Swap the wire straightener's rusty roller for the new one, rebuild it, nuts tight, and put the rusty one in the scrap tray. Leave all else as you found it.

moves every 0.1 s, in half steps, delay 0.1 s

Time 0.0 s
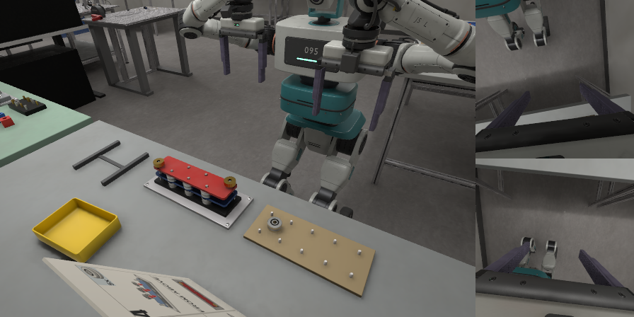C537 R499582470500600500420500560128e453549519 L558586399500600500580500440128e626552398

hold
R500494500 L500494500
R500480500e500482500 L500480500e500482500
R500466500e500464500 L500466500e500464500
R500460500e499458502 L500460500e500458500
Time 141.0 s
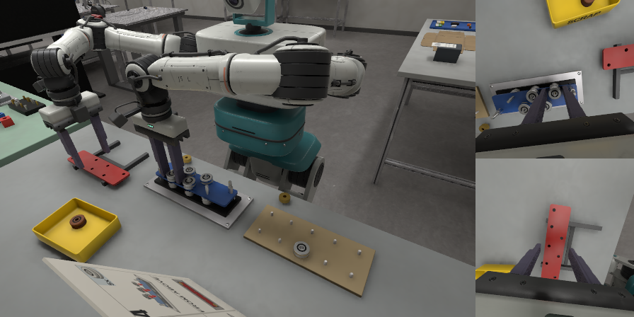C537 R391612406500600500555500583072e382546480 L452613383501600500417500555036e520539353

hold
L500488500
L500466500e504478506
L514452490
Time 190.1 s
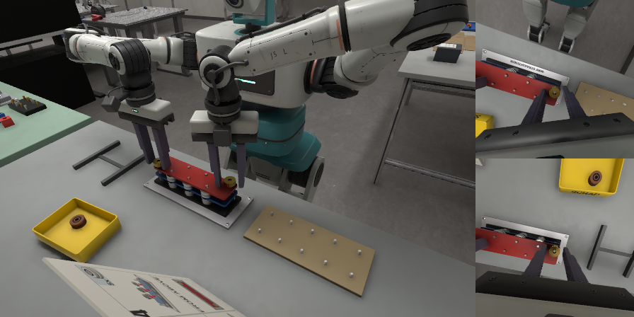C537 R442607389500600499405500530042e391547444 L489607368500600500600500509042e559516354

R500500500500400500500e501508496 L500500500500400500500e493470525
R500500500500438500500 L500500500500438500500
R500500500500478500500
hold
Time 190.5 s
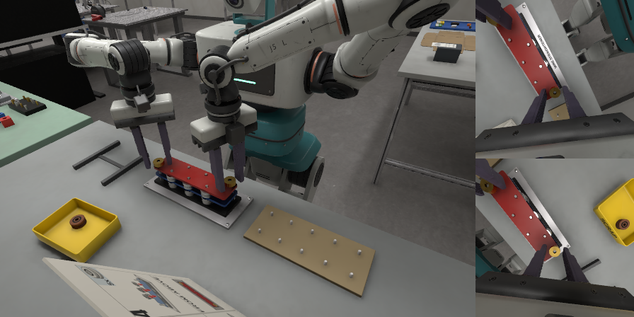C537 R442607389500600500404500473042e391548444 L489607368500600499578500563042e558512357

R500500500500500500460 L500500500500500500460
R500500500500500500460 L500500500500500500460
R500500500500500500460 L500500500500500500460
R500500500500502500462
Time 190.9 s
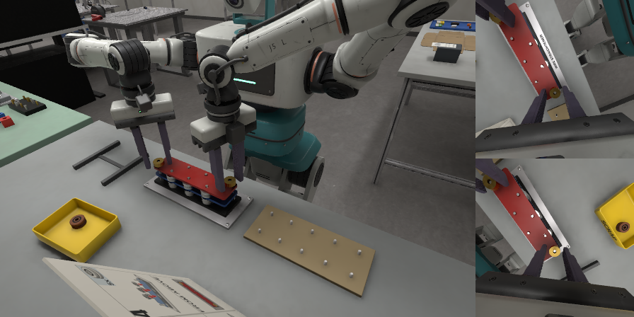C537 R442607389500600500404500472028e391548444 L489607368500600499578500563042e558512357

L500500500500500500466
hold
hold
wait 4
R500500500500542500500 L498500499500544500500
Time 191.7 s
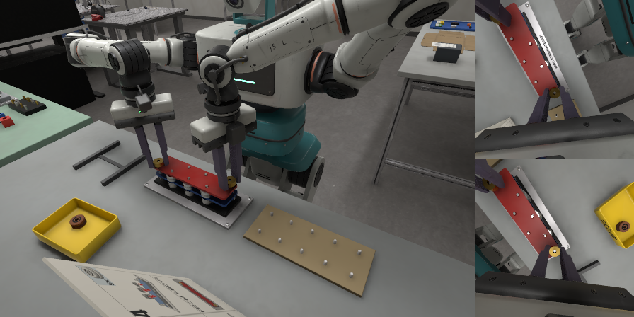C537 R442607389500600500404500473026e391548444 L489607368500600499578500563026e558512357

R500500500500586500500 L498500499500588500500e508526477
R500500500500604500500 L498500499502604501500
R500500500500604500500 L498500499502606501500e508530477
R500500500500604500500 L498500499500606500500
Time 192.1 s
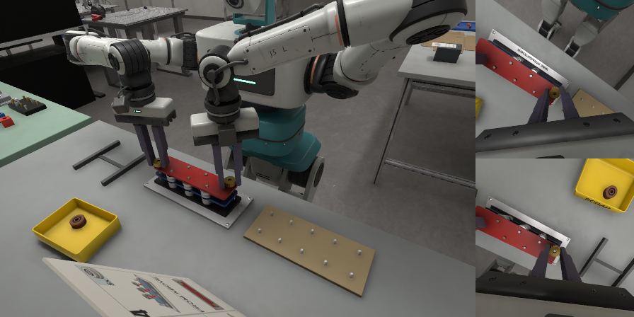C537 R442607389500600500406500533026e391547444 L489607368500600500600500506026e559517353

R500500500500604500500e503482503 L498500499499604502500
R500500500500604500500 L498500499499604502500
R500500500500604500500 L500500500501606503500e506526483
R500500500500604500500 L500500500502606501500
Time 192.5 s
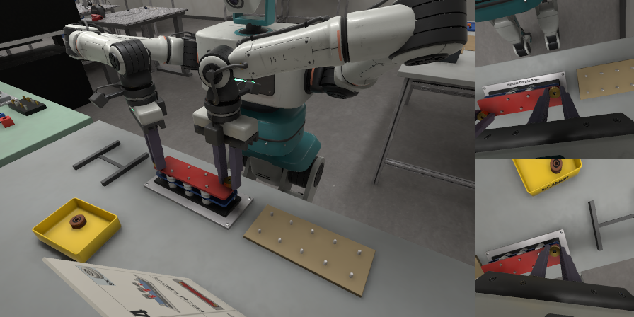C537 R442607389500600500466500594026e392543445 L489607368500600500568500427026e560524348

R500500500500604500500e505480504 L500500500500604500500
R500500500500604500500 L500500500502604501500
R500500500500604500500 L500500500502604501500e504524489
R500500500500604500500 L500500500501604503500
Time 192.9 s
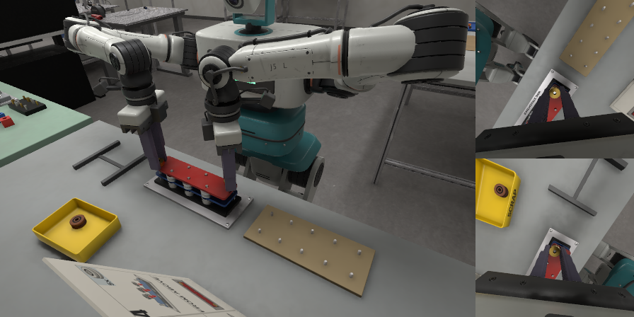C537 R442607389500600500533500594026e393540446 L489607368500600500506500400026e560529346

R500500500500604500500e507476505 L500500500500604500500
R500502500500604500500 L501500498500604500500
R500502500500604500500 L501500498500604500500e499520491
R500502500500604500500 L501500498500604500500
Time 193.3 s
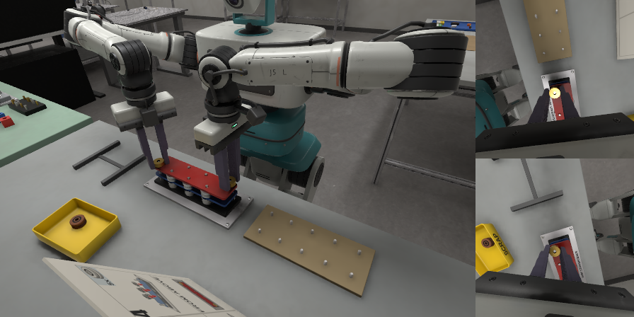C537 R442607389500600500590500543026e394535446 L489607368500600500433500425026e560534343

R500502500500604500500 L501500498500604500500e498518493
R500502500500604500500 L501500498500604500500
R500502500500604500500e508476507 L501500498502604501500e500516494
R500502500500604500500 L501500498502604501500
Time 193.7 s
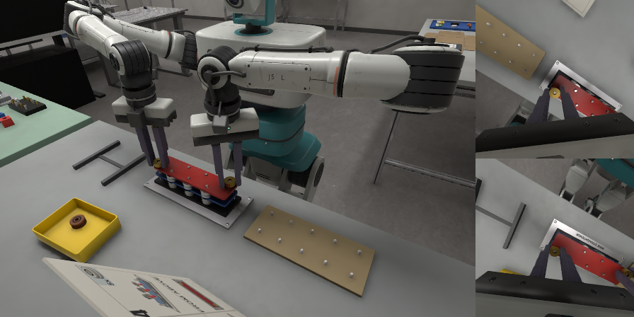C537 R442607389500600500594500467026e396531447 L489607368500600500400500495026e559538342

R500502500500604500500 L501500498499604502500
R500502500500604500500 L501500498499604502500e499516496
R500502500500606500500 L501500498499604502500
R500502500500606500500e514472507 L501500498499604502500
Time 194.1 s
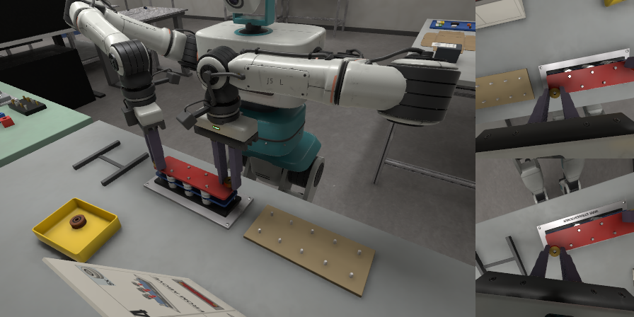C537 R442607389500600500544500410026e398526448 L489607368501600500425500566026e558542341

R500502500500598500500 L501500498500600500500
R500500500500562500500 L503502499500564500500
R500500500500524500500
R500500500 L503502499501502498500
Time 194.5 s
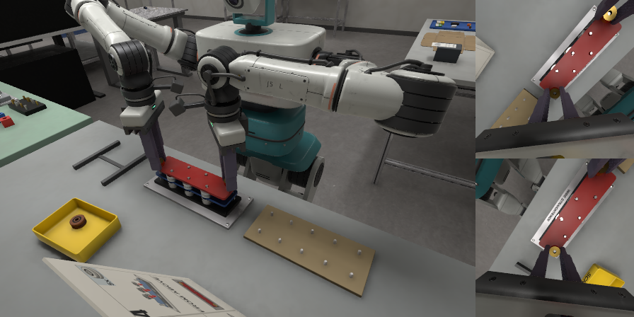C537 R442607389500600500489500401026e400522449 L488607368500600500472500596025e558546340

hold
hold
R500500500500518500500 L503502499500518500500e504494501
R500500500500532500500 L503502499500532500500
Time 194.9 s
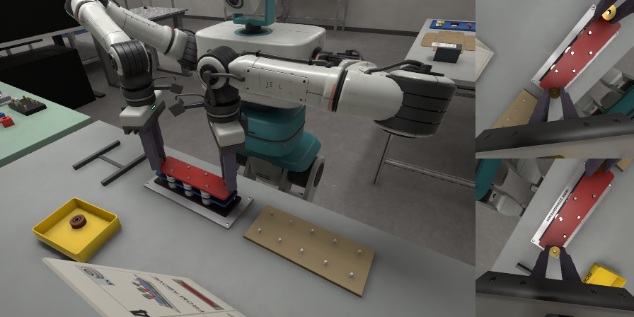C537 R442607389500600500482500402025e401521449 L488607368500600500477500597025e558545340

R500500500500522500500 L503502499498526499500
hold
R500500500500506500500
hold
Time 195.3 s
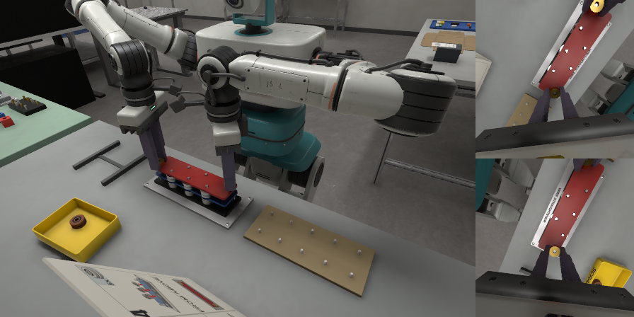C537 R442607389500600500474500403025e401521449 L488607368500600500487500599025e558546340

hold
R500500500500504500525 L503502499500504500525
hold
hold
hold
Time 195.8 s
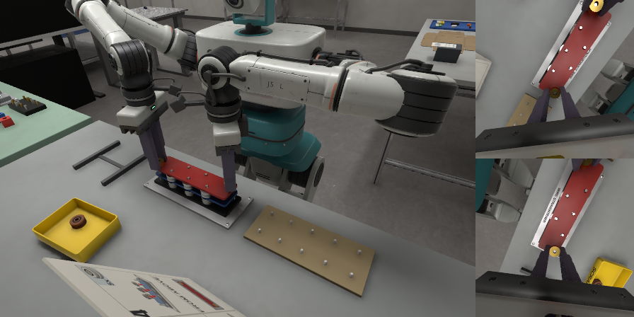C537 R442607389501600500473500404046e401521449 L489607368500600500488500599050e558546340

hold
hold
R500496500 L500496500
R500476500 L500480500
R499452502500500500540 L502458501500500500540
